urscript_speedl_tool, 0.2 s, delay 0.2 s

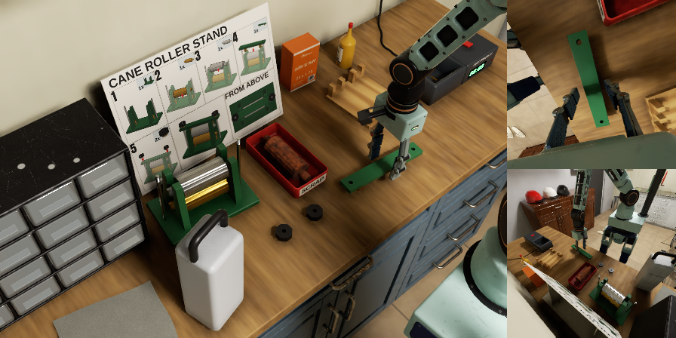R 313 1001 844, 0 100 -1, -55 1 84, 60. Base. Camera 1876, 1 77 63, 100 -1 0

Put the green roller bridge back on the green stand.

speedl(in_tool([-0.001, 0.000, 0.005, 0.00, 0.00, 0.00]), a=5)
rq_move(145)
set_base([0.000, 0.000, 0.00])
